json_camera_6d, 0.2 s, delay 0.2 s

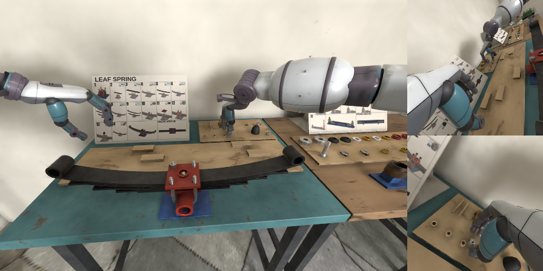R 115 -34 740, 0 86 51, -13 -51 85, 29, tips 21 33 153, 34 82 155, 9 82 154. L -335 -25 484, 19 73 66, -69 57 -45, 57, tips 21 -19 153, 30 -97 155, 6 -96 155. Base. Head -4 31. Camera 397, 0 -86 -52
{"right": {"position": [0.115, -0.034, 0.740], "rotation": [-0.991, 0.069, -0.116, -0.135, -0.506, 0.852], "gripper": 0.029, "thumb": [0.021, 0.033, 0.153], "index": [0.034, 0.082, 0.155], "middle": [0.009, 0.082, 0.154]}, "left": {"position": [-0.335, -0.025, 0.484], "rotation": [0.703, 0.367, -0.609, -0.686, 0.574, -0.447], "gripper": 0.057, "thumb": [0.021, -0.019, 0.153], "index": [0.030, -0.097, 0.155], "middle": [0.006, -0.096, 0.155]}, "base": [0.000, 0.000, 0.000], "head": [-0.070, 0.542]}

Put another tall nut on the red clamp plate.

{"right": {"position": [0.117, -0.024, 0.746], "rotation": [-0.991, 0.069, -0.115, -0.135, -0.506, 0.852], "gripper": 0.029, "thumb": [0.021, 0.033, 0.153], "index": [0.034, 0.083, 0.154], "middle": [0.009, 0.082, 0.154]}, "left": {"position": [-0.335, -0.025, 0.484], "rotation": [0.703, 0.367, -0.609, -0.686, 0.574, -0.447], "gripper": 0.057, "thumb": [0.021, -0.019, 0.153], "index": [0.030, -0.097, 0.155], "middle": [0.006, -0.096, 0.155]}, "base": [0.000, 0.000, 0.000], "head": [-0.069, 0.542]}
